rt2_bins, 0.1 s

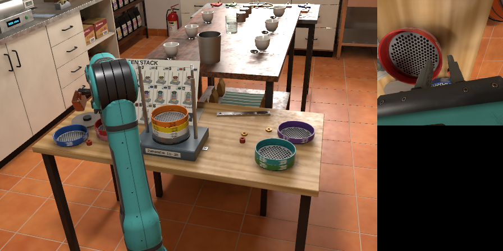R 371 572 94, 0 0 -100, -78 -62 0, 30. Base. Camera -422 -681 876, 62 61 -49, 67 -74 -6

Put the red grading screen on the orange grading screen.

0 128 128 123 128 128 128 186 128 128 128
